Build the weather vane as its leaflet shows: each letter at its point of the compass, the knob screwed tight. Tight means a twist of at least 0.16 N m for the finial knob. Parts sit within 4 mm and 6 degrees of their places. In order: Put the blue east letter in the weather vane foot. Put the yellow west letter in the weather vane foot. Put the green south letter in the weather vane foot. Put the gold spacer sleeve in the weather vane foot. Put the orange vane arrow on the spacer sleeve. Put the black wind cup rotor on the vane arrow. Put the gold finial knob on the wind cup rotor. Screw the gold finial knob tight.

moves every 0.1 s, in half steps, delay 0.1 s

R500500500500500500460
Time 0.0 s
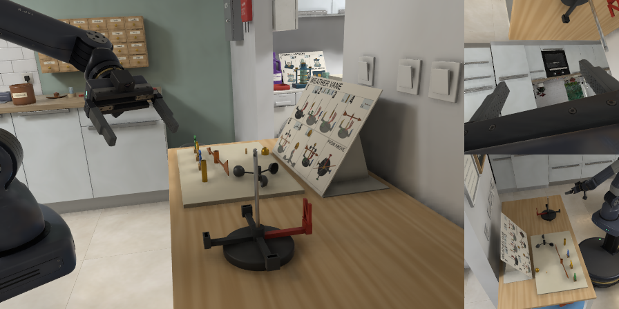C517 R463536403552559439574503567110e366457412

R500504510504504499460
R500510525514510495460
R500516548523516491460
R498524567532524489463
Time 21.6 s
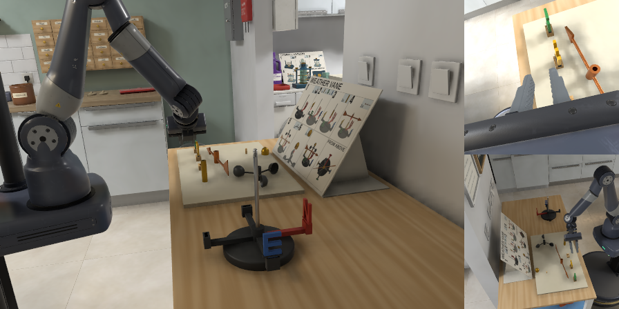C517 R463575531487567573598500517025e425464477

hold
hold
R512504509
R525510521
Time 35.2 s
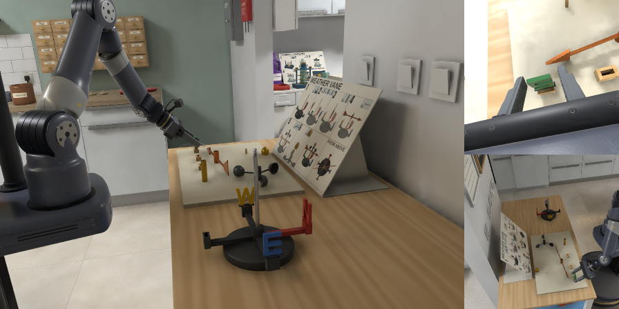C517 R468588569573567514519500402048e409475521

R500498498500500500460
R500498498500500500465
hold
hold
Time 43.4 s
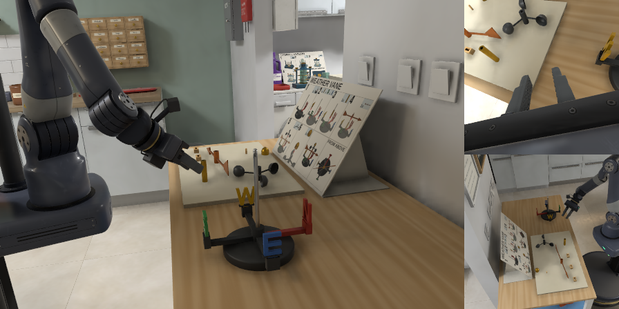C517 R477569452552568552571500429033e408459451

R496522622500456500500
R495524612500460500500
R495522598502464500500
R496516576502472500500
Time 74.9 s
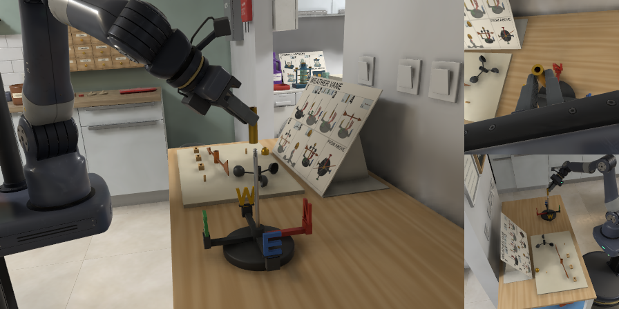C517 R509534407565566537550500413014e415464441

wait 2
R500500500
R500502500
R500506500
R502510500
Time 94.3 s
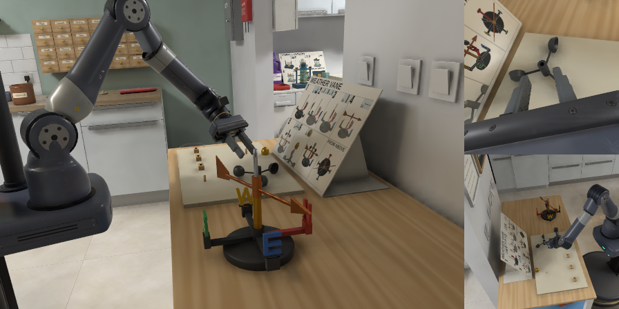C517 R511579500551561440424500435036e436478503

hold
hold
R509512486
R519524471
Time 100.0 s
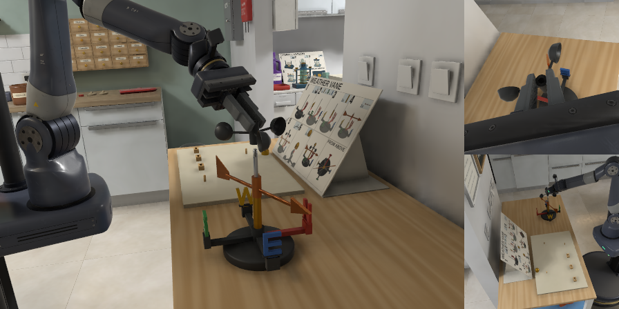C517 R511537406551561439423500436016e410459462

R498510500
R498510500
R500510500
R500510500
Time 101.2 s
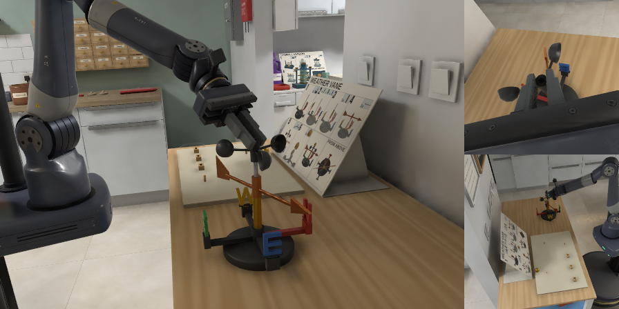C517 R511546406551561439423500436016e414460461

R500532500
R500520500
R500510500
R500502500500500500516
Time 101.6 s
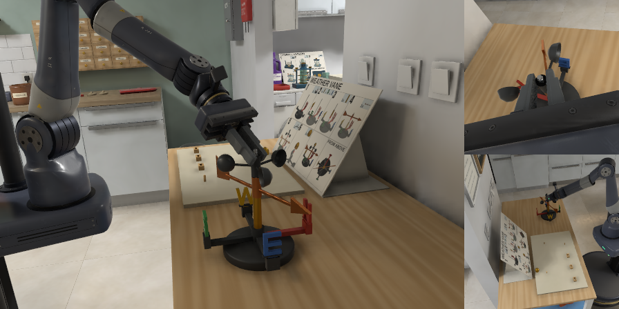C517 R511552406550561439423500436016e419461459

hold
hold
hold
hold
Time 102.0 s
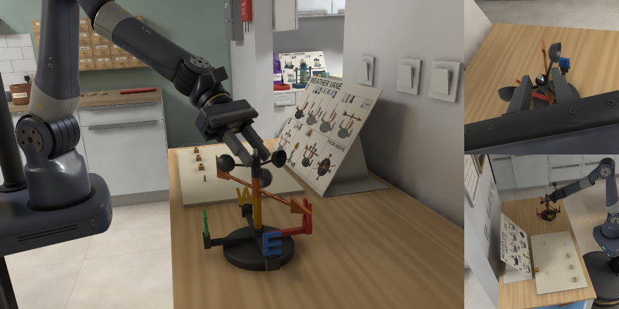C517 R511552406550561439423499436032e419462459

hold
R487484513
R477466531500500500512
R471458559500494504500
R476464583502488510500
R495492602505480516500
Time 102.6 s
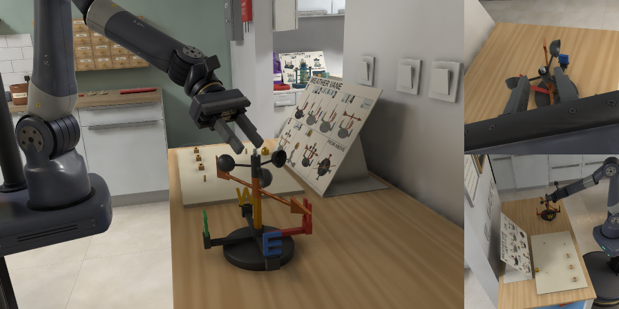C517 R507546413551562440424499434043e411459463

R513520615505472522500
R522534617505470524500
R524536621505468524500
R522536619505468524500
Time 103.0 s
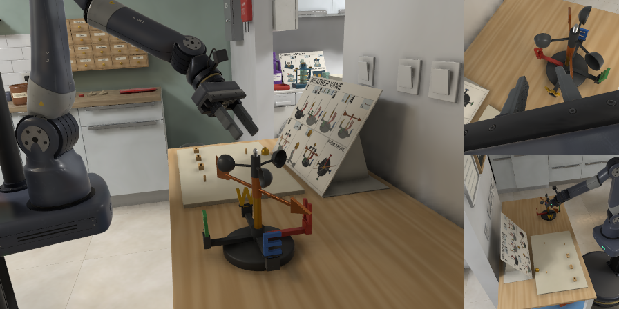C517 R508548437551571451438491422044e408458468

R522536619505468524500
R522536617505468524500
R520534617505468524500
R520534617507468524500
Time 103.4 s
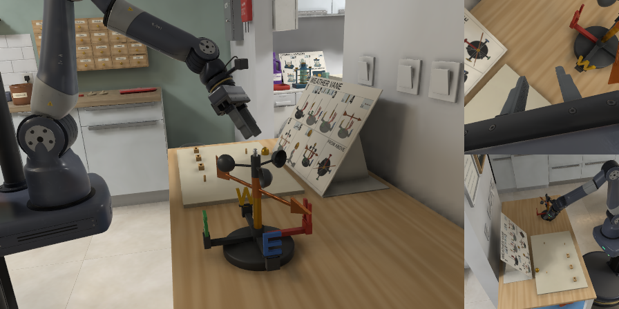C517 R513555463547581465461484409044e416460473

R520534619507468524500
R519534615505468524500
R517534615505468524500
R518534619505468524500
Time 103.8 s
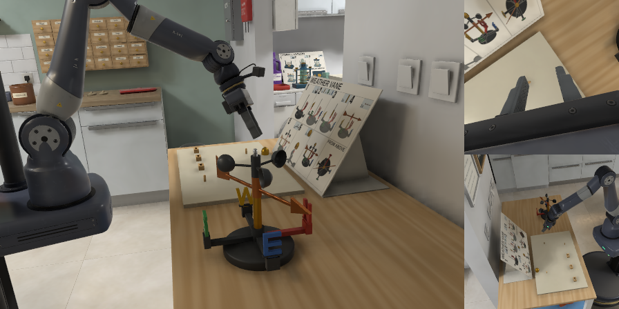C517 R517563488539590478486483403044e426465480

R517532615505468522500
R517532615507468522500
R515530613507470524500
R515530611505470524500
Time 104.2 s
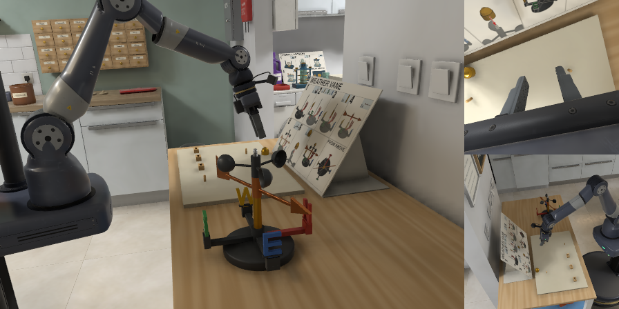C517 R521570514526596490513486402044e437473490

R515530613505468522500
R513528608505470522500
R513526598505474520500
R510520576505478516500
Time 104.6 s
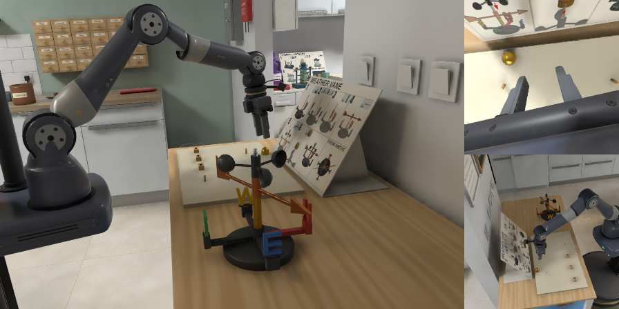C517 R525577539510599497536494407044e449489502

R507514556505484512500
R503506532502490506500
R503504516
R500500506502498500500
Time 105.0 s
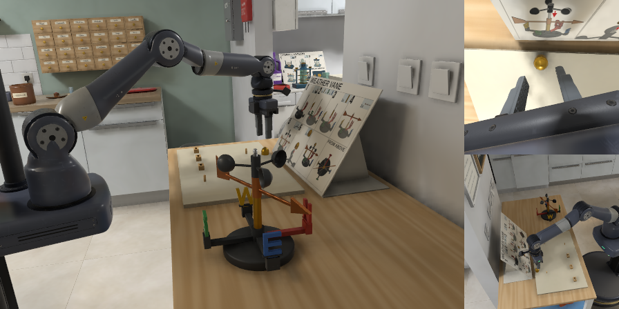C517 R526581552500600499548499412044e455502510

hold
hold
hold
hold
R500498496
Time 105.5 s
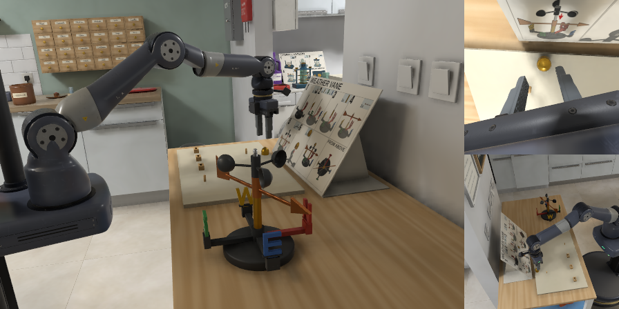C517 R527581553500600500549500413044e456503510

hold
R498498496
R498498496
hold
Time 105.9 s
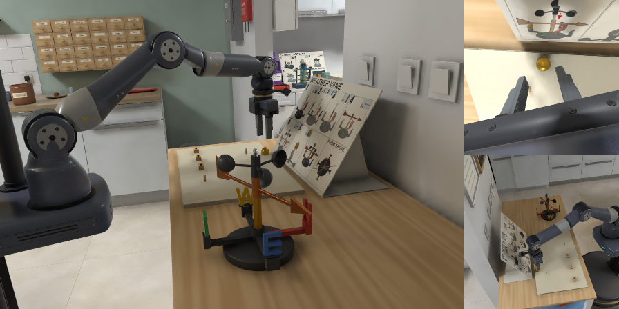C517 R527581553500600500549500413044e456502510

hold
R500506498500508500500
R500516496500516500500
R500526494500520500500
R500534494500522500500
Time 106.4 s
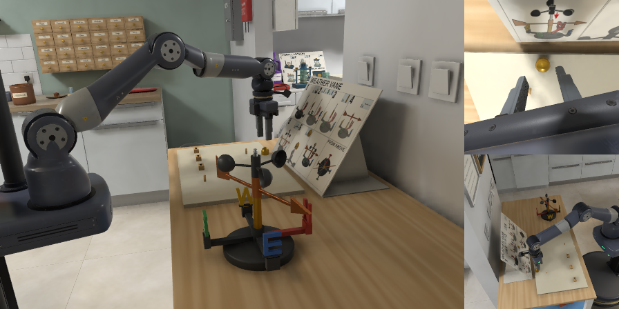C517 R527583553500600500544500410044e456503510

R498544496500516500500
R498546498
R498534498
R500520498
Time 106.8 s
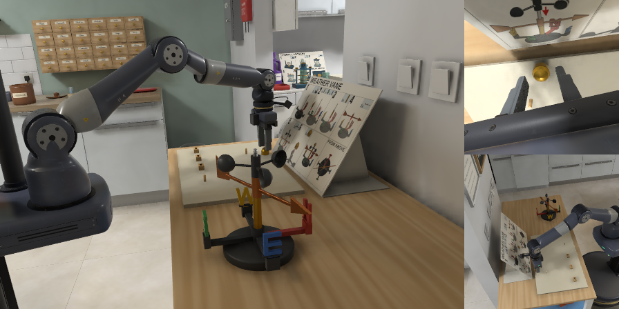C517 R527592552500600500534500406044e457506511

R500508498
hold
hold
R498498498500500500460
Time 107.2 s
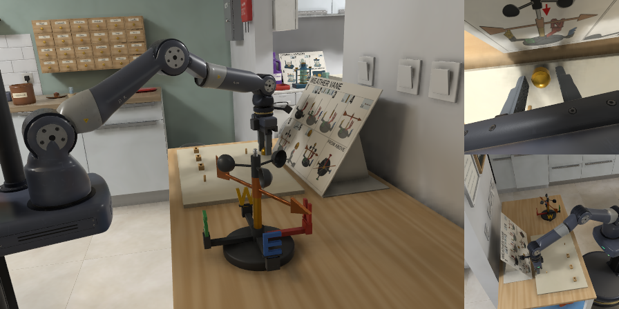C517 R527595552500600500534500406044e458507511

R498500498500500500460
R498500498500500500460
R498498498500500500467
hold
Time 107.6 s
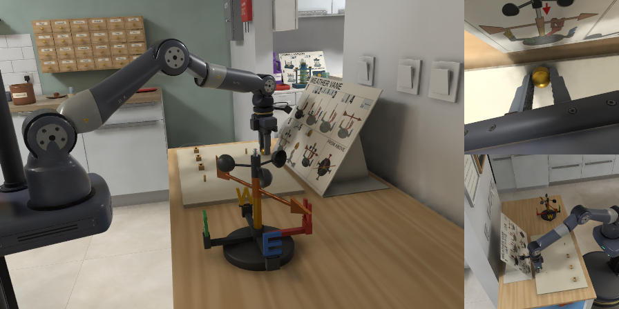C517 R527595552500600500534500406027e458507511

hold
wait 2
R500472496
R499446488502498500500
R494432454502486500500
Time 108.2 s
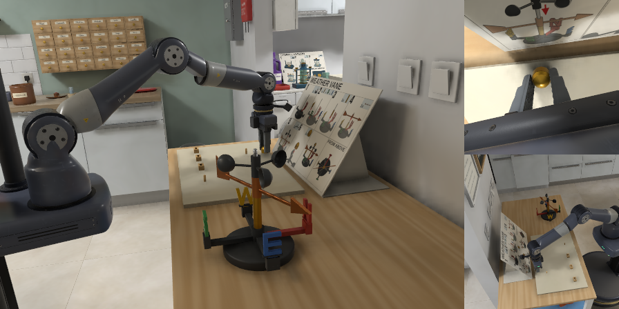C517 R527591552500600500534500406026e457506511

R488430416500474500500
R487438394500468500500
R487448385498466500500
R484454383498464500500
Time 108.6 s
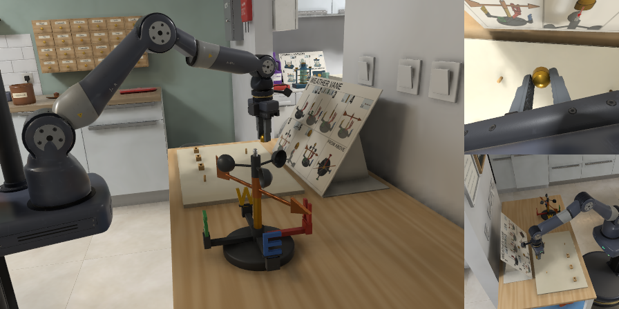C517 R525578533500600501552501415026e453491500

R484454381498464500500
R484454379498464500500
R486452379498462500500
R486454383498462500500
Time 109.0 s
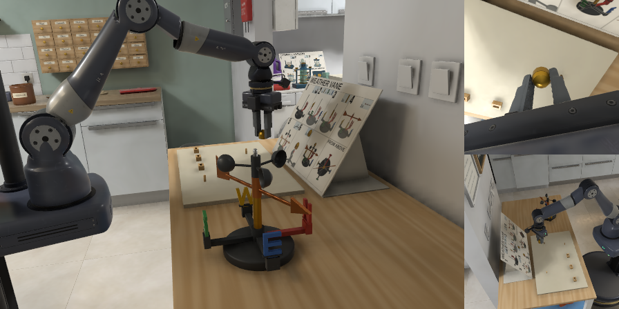C517 R521568507500600501573500432026e446479487

R484454381498464500500
R484452379500464500500
R484452381500462500500
R484454383498462500500
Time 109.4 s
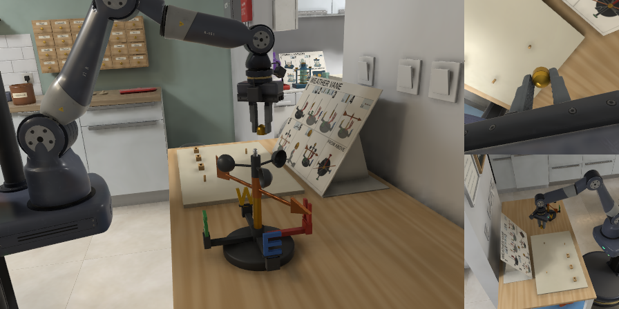C517 R519558481500600501589501455026e439472475

R484454383498464500500
R484452381498464500500
R484454383498464500500
R485454385498464498500
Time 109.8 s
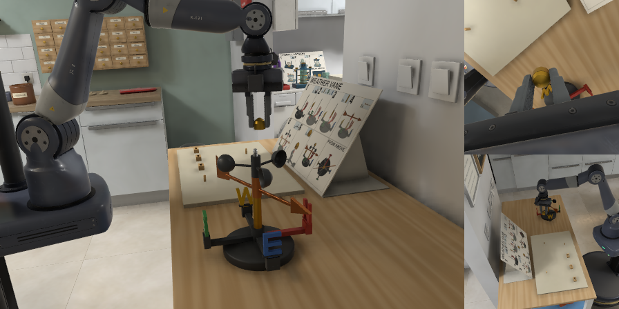C517 R515548455500600501598501482026e434468465

R484454383498462498500
R484454383498462500500
R486454381498462500500
R487456388498466500500
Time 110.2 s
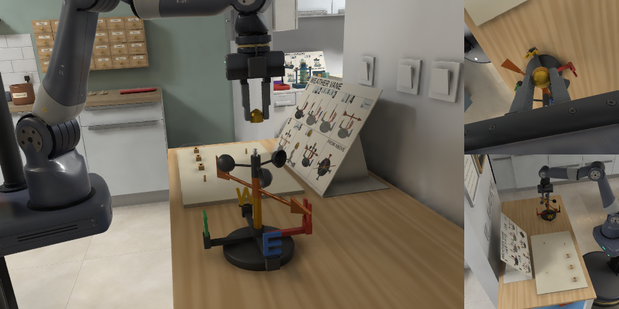C517 R512538429500600501599500510026e432468456

R487462396498468500500
R488484420498474500500
R491504446500482500500
R497512474
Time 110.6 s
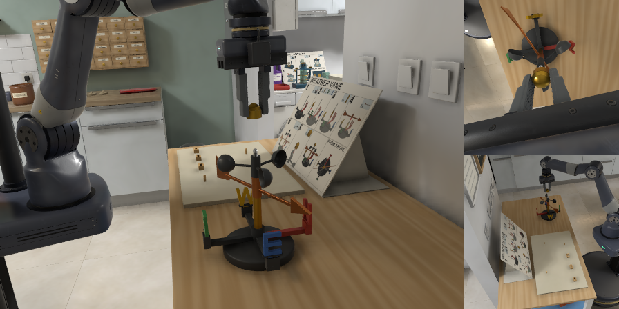C517 R510532409500600500595500532026e433471447

R498514492
R498508500498500500500
hold
hold
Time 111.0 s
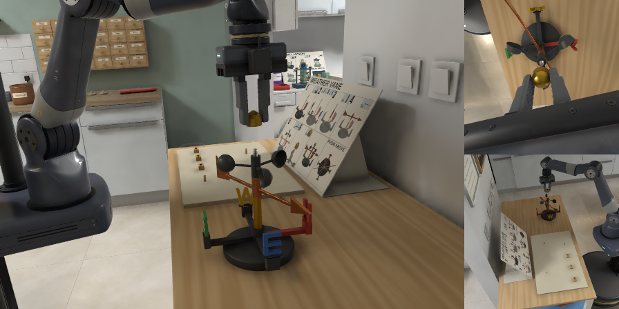C517 R510535407500600500594500534026e434472445

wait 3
R498498504
hold
hold
R498498500
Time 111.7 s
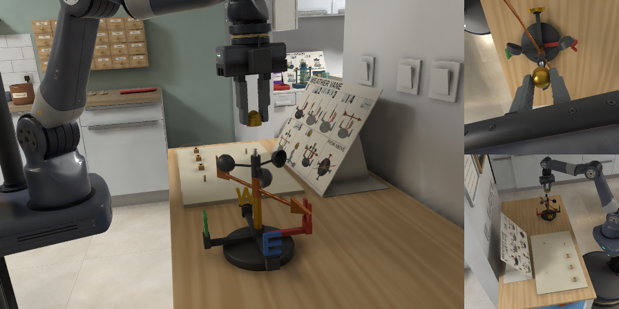C517 R510535407500600500594500534026e434472445

hold
R498500500
R498514500
R498530498
R500538498
R500536498
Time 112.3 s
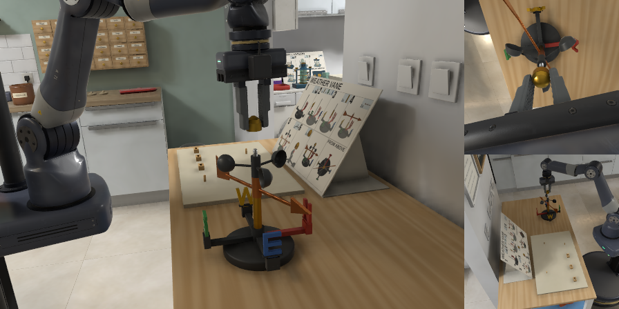C517 R510538407500600500594500534026e434472445

R498526500
R498516500
R498506500
hold
